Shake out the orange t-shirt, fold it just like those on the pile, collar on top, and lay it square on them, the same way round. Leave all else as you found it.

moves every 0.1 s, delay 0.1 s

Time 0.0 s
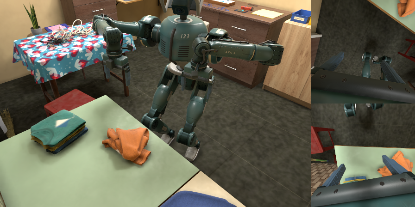C537 R456643477500600500584500446110e430598547 L544646455500600501416499555110e618602463

hold
R500498500 L500498500
R500493500e500493500 L500493500e500493500
R500486500e500486500 L500486500e500486500
R500480500e500481500 L500480500e500481500
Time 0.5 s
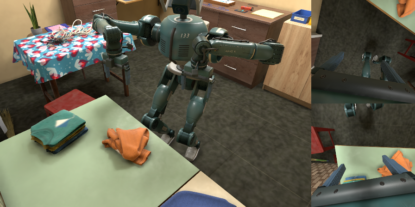C537 R456640477500600500584500446110e430597547 L544644455500600501416499555110e618601463

R500476500e501478500 L500476500e499479500
R500476500e501478500 L500476500e499478500
R500479500e500479500 L500479500e500479500
R500479500e500479500 L500479500e500479500
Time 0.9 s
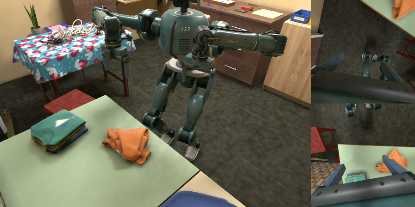C537 R456630477500600500584500446110e430588547 L544633455500600501416499555110e618592463

R500480500e500480500 L500480500e500480500
R500480500e500481500 L500481500e500480500
R500481500e500480500 L500481500e500480500
R500481500e500480500 L500481500e500480500
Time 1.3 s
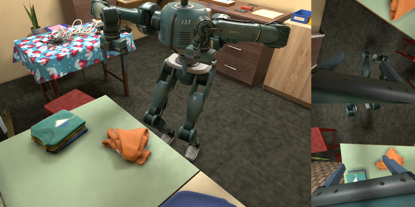C537 R456621477500600500584500446110e430579547 L544625455500600501416499555110e618583463

R500480500e500480500 L500480500e500481500
R500480500e500481500 L500480500e500481500
R500481500e500481500 L500481500e500481500
R500482500e500481500 L500482500e500481500
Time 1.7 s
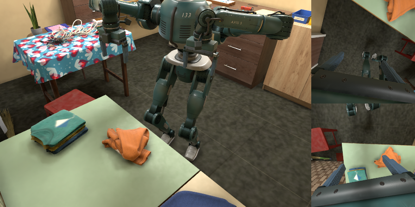C537 R456613477500600500584500446110e430570547 L544616455500600501416499555110e618575463

R500485500e499482500 L500485500e501482500
R500491500e498487500 L500491500e501487500
R500498500
hold
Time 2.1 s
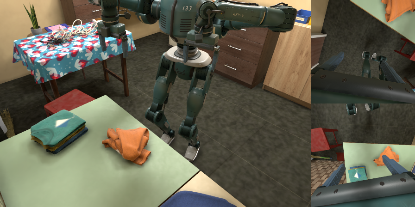C537 R456607477500600500584500446110e430563547 L544611455500600500416499555110e618567463

hold
hold
hold
B502501499
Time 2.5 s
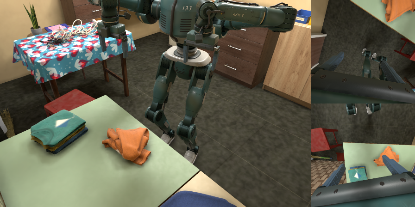C537 R456608477500600500584500446110e430563547 L544611455500600501416499555110e618567463

L500500500 B507505496
B515511491
B525517485
B533521481
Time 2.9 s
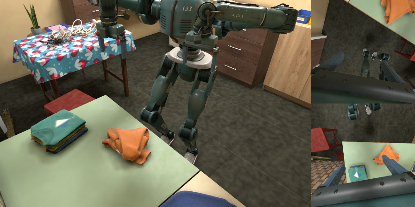C537 R455608474500600500583500444110e429563544 L542611450500600500417500556110e617567459

B540526477
B545529474
B549532471
B551533470
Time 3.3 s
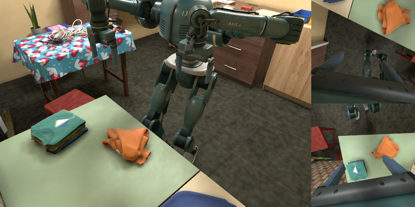C537 R448608459500600500579500438110e428563532 L533611429500600501422499562110e609567434

B553534469
B553534469
B551533470
B546530473
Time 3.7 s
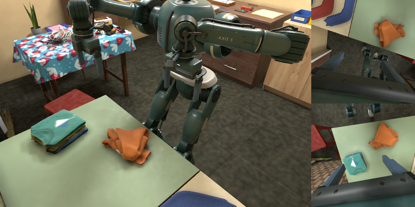C537 R437608441500600500573500431110e424563516 L519611403500600501428499569110e595567401

B541527476
B534523479
B527518483
B520513488
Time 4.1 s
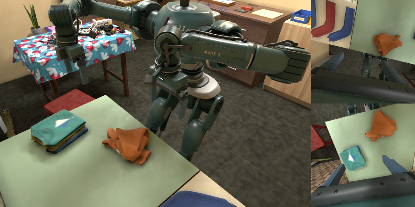C537 R428608428500600500567500426110e420563503 L507611385500600501433499574110e582567376

B511507494
hold
hold
R501501501500501500500 L500501501500501500500 B500500500
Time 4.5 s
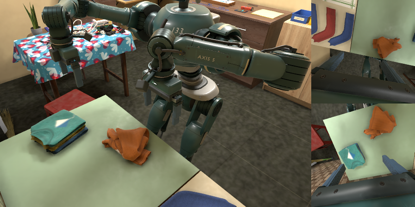C537 R426608425500600500566500425110e419563499 L504611381500600501434499575110e578567368

R501504500500502500495 L499503500500502501500
R502507500500504499500 L499506500500503501500
R503508502500506499494 L499508502500504502497
R504511502500508498500 L498511503500506503500
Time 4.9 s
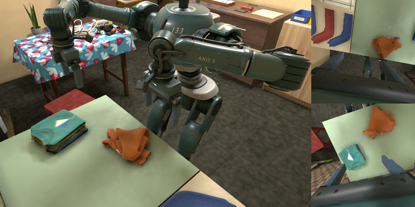C537 R426610425501600500563499422103e418564500 L504613381499600501437499577109e578568368

R504514501500509498497 L497514503499508503500
R505517502500511498500 L497516504499509503500
R506518503499513498500 L497518504499510504500
R507520503499514497500 L496520505500511504500
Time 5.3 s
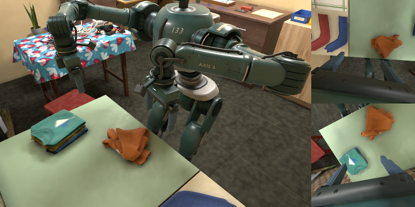C537 R428616426504600500550498414100e417566501 L502619382494600500447497584107e579571368

R508522503500515497495 L496521505500512504497
R508525503500516497500 L496523505499513505500
R508525503500516497500 L496524506499514505500
R508525503500517497500 L495524506500514505500
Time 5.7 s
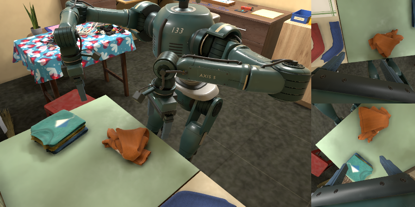C537 R432626428508600498529496404095e415570503 L501629385487599501464494593104e581575367

R508526503499518496495 L495525506500514506500
R509527503499518496500e496509506 L495526507499515506500e506509500
R509527504500518497500 L496526507499515506500e502507501
R509527504500519497500 L495526507499515506497
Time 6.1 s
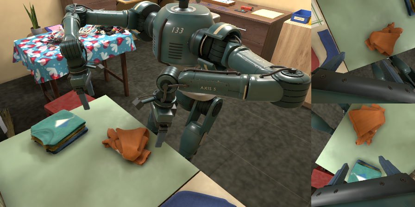C537 R436637429512599495502494400090e413575505 L499640388480598504486493599104e583580367

R509529503499519496495 L495526506499515506500
R509527503499518496500 L495526506500515505500
R509527503500518496500 L496526507500514505500
R508526503500518497500 L496525507499514506500
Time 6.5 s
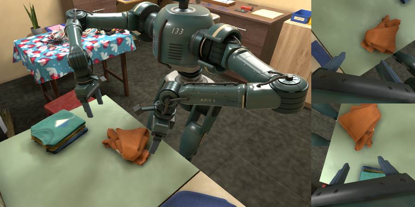C537 R440650430515598490474494404085e412581507 L497651391473596509509493599101e583584367

R507525503499517497495 L496524507499514506500
R508524503499516497500 L496523506499513505500
R507523502500515497500e499508501 L496521506500512504497
R506521502500514497500e500506499 L497520505500511504500
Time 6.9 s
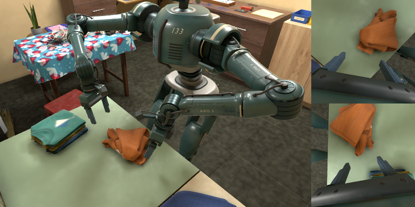C537 R443660432517598486450496413080e411586508 L495661394467594514529496596101e583588367

R506519502500513498495 L497519505499510504496
R506517503500512498500 L498517505499510504500
R504514502499510498500 L498513504500509503500
R504513502499508498500 L498511503500507502500
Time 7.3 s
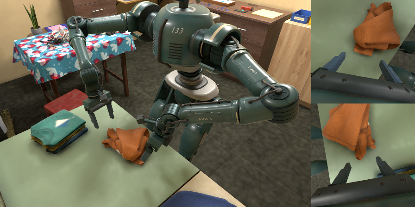C537 R446668433517597482434498425075e411589508 L494669396465592519544499590099e581591366

R503510501500507499495 L498509503500505502500
R502507500500505500500 L499507502500503502500
R501504500500503500500 L500504501500502501500
R501502501 L500502500
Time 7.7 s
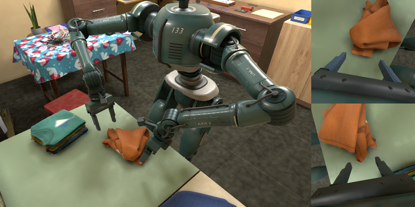C537 R447672433517597481428499431070e411592509 L493673397463591521550500587097e580593366

L500501500500500500497
L500500500500500500497
hold
hold
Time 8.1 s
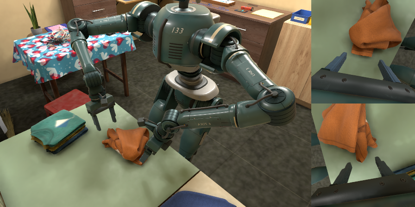C537 R447673433517597480427499431070e411592509 L493673397464591521551500586094e580593366

hold
R500504499 L498503500
R501508497 L497508501
R502514496 L495513503
R503517495 L493516504
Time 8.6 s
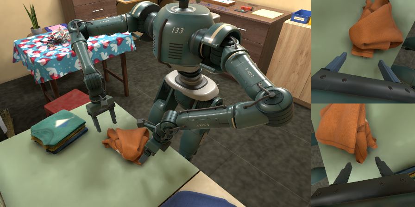C537 R447675432517597480427499431070e411593508 L492675397464591521551500586094e578594366

R504519496 L492518504e484506498
R503519496 L492517504e485505498
R503515496 L494513503
R502510497 L496509502
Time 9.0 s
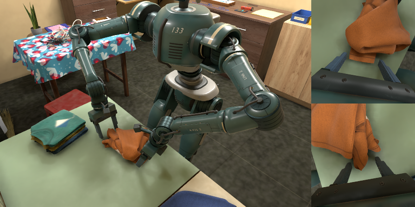C537 R449683430517597481427499431070e413598505 L489683399464591522551500586094e572596365

R501505499 L498505501
hold
hold
R500502500500500500493 L499501500500500500492
hold
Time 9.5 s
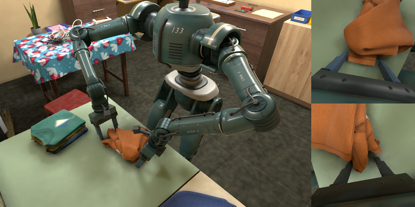C537 R449684430517597481427499431070e413599504 L488684400464591522551500586094e570598365

R500502500500500500500
L499500499
R499502498499500500493 L499500499499500501490
hold
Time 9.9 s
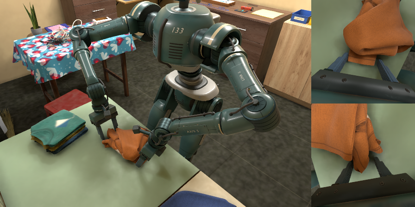C537 R450684430518597481428500431060e414599503 L488684400464591522551500586081e570598365

L500501500500500500500
hold
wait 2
R498502499499500501492 L500501499500500500490
hold
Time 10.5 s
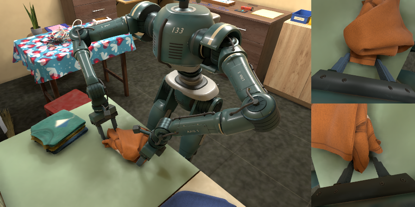C537 R450684430518597481428500431057e414600504 L488684400463591521551500586076e570598365

hold
hold
hold
hold
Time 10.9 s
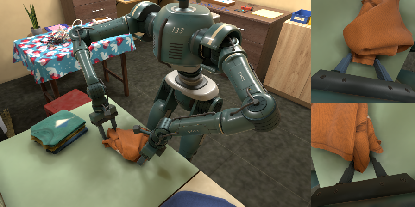C537 R450684430518597481428500431050e413599504 L488684400464591522551500586066e570598365

hold
R498502498500501501492 L499500499499500500490
hold
R498502498499500501500
hold
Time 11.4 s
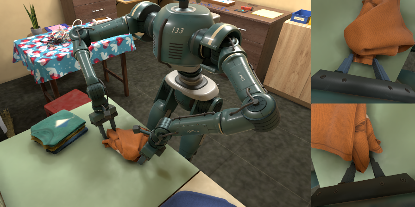C537 R449684430518597482427500431043e414599503 L488684400464591521551500586056e570598365

hold
hold
R499502499499500500493 L500501500500500500490
hold
R498502499
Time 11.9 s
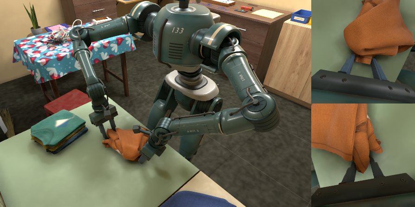C537 R450684430518597481428500431036e414599503 L488684400464591521551500586046e570598365

R498502499500501501497
R498502499500500501491 L499501500500500500490
R498502499499500501500
L499500499
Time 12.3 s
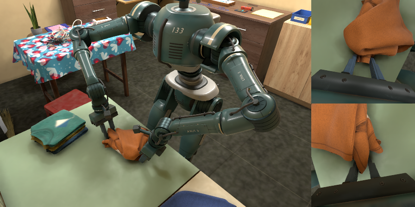C537 R450684430518597482428500431028e414599503 L488684400464591521551500586036e570598365

hold
hold
R498502499500500501493 L500501500500500500491
hold
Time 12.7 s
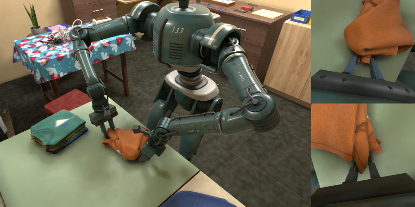C537 R450684430518597481428500431024e413599504 L488684400464591521551500586032e570598365

hold
hold
R499502499499500500492 L500500500500500500490
hold
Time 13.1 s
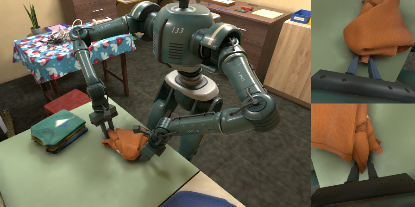C537 R450684430518597481428500431018e414599503 L488684400464591521551500586023e570598365

hold
L499501499
R498502499500500501494 L499501499500500500491
hold
hold
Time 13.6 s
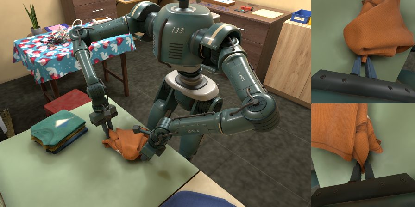C537 R450684430518597481428500431008e414599503 L488684400464591521551501586009e570598365

hold
L500500500500500500495
R499502499499500500495
hold
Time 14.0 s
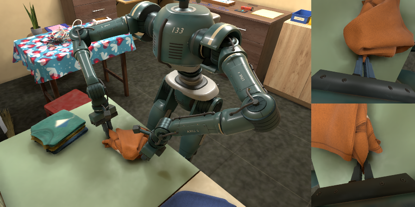C537 R449684430518597482428500431008e414599503 L488684400464591521551501586005e570598365

hold
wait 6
L499501499
hold
hold
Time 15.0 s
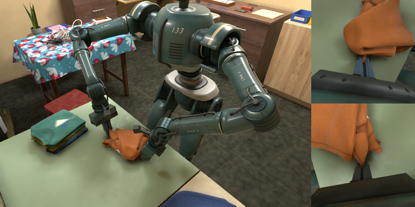C537 R449684430518597481428500431004e413600504 L488684400463591521551501586005e570598365

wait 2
R499499499 L500498499
R499496499 L500496499
R500491499499500500500 L501491498500500501500
R500486500 L502487498
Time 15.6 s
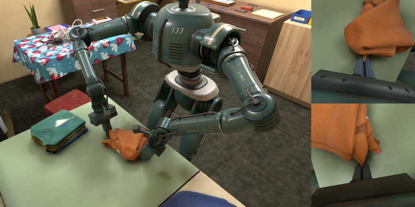C537 R449684430517597481428499431004e413599504 L488684399463591521551501586005e570597365

R500483500498501500500 L502483497501501501500
R499480500 L501480496501501501500
R499477500498500499500 L502477496501501502500
R500476500498500499500 L502476495
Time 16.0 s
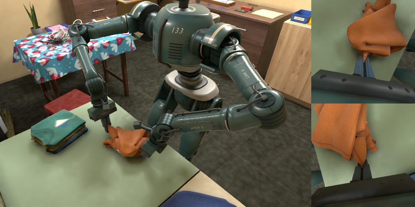C537 R449677430517596478427497432004e412596506 L489676398462590522552501586005e574595365

R499475500498500500500 L502476495500501502500
R499475500497500500500e497484508 L502476495500501502500
R500475500 L502476496501501502500e511489502
R499476500498500499500 L502476495
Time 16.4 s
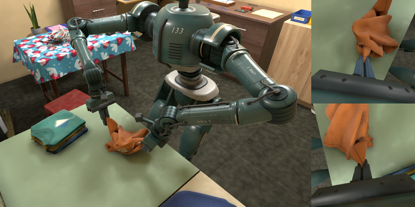C537 R448666430518595475427495432004e411590510 L490666396460589523552502585005e581591366

R499476500497500499500 L502477495500501502500
R499477500497501500500 L502477495500502502500
R499475500496501500500 L501474494501502502500
R498473500496500499500 L501472493501501503500
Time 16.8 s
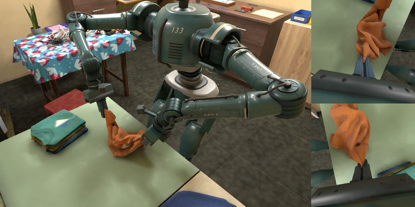C537 R448655430518594471427493432004e410585513 L490656393457587524554503584005e585587367

R498471500495500499500 L501471493500501504500
R498469500495501499500 L502470493500502504500
R498468500495501499500 L502468492500502504500
R497467500495501499500 L501467491500501504500
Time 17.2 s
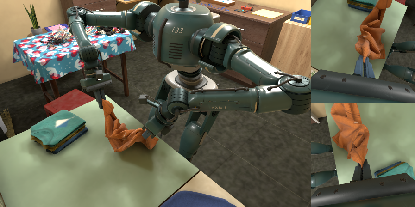C537 R447643430519591464426489433004e410581519 L491643390454585525555506583005e591586369

R497467500494501499500 L501467492500502504500
R497466500494501499500 L501466491500502504500
R497466500494500499500 L501465491499502505500
R497465501494500499500e502489513 L501466491499502505500
